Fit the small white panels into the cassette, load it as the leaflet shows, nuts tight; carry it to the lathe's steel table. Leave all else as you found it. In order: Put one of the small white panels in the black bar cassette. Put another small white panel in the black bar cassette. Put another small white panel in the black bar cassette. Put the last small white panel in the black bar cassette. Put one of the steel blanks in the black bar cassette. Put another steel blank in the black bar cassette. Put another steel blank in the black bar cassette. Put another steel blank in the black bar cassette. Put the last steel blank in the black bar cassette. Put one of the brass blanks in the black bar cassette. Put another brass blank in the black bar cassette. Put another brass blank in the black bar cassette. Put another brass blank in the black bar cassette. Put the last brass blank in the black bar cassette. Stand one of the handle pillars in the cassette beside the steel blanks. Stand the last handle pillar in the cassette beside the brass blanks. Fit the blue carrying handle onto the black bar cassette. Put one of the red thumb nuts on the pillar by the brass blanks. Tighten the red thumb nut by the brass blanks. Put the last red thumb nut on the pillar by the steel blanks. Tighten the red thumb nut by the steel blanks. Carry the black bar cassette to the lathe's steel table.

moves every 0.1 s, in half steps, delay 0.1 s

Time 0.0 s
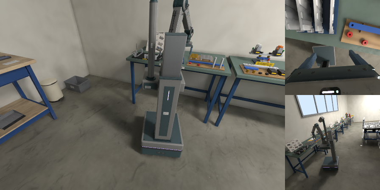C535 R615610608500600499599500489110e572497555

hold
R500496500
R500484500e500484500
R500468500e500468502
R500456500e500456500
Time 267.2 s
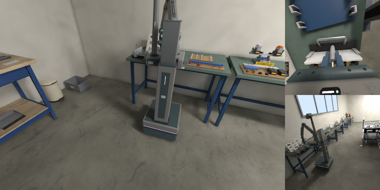C535 R556619671499600500460500408019e566480636

hold
hold
R500500500
hold
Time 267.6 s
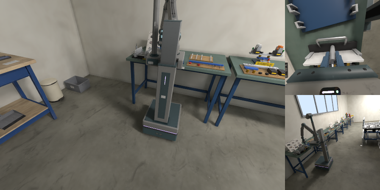C535 R556621671499600501460500408019e565480637

hold
R498500500
R500500500
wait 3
R500500500500500500523
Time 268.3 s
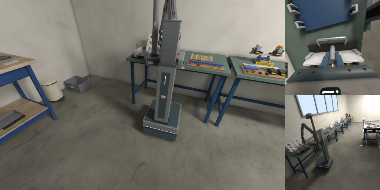C535 R556621671499600501461500408019e566480637

hold
hold
hold
hold
R500486500
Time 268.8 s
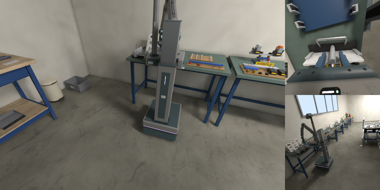C535 R556621671499600501461500408042e566480637

R502462502
R502432502
R500406504
R524408494
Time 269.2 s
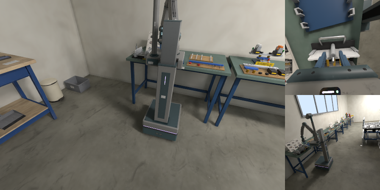C535 R556610671499600501461500408042e567476630

R561432481
R596464471
R616488465
R626500463
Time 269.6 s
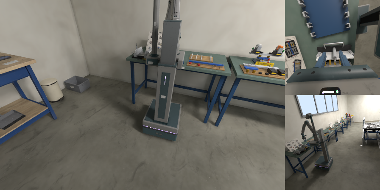C535 R570598667499600501461500408042e573468615

R629504460
R633502458
R633500454
R629498448
